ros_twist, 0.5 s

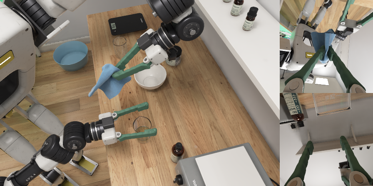R 585 204 179, 70 72 -2, -72 70 0, 90. L 470 221 331, -59 -59 -55, 71 -70 -1, 3. Camera 792 -105 828, -36 48 -80, 85 53 -6

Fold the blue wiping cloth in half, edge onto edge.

right_twist: {linear: {x: 0.001, y: 0.000, z: 0.000}, angular: {x: 0.01, y: -0.01, z: 0.00}}
right_gripper: {position: 0.090}
left_twist: {linear: {x: 0.007, y: 0.003, z: 0.026}, angular: {x: 0.03, y: -0.04, z: 0.00}}
left_gripper: {position: 0.004}
